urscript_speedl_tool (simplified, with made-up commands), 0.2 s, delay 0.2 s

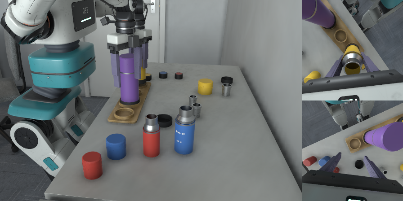R -82 332 876, 0 100 0, 63 0 77, 92. L -60 380 1211, 0 100 0, -79 0 62, 67. Base. Camera 501, 0 43 90, 100 0 0

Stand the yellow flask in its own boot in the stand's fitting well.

right: speedl(in_tool([0.000, 0.000, 0.000, 0.00, 0.00, 0.00]), a=5)
right: rq_move(72)
left: speedl(in_tool([0.001, 0.000, 0.029, 0.00, 0.00, 0.00]), a=5)
left: rq_move(142)
set_base([0.000, 0.000, 0.00])
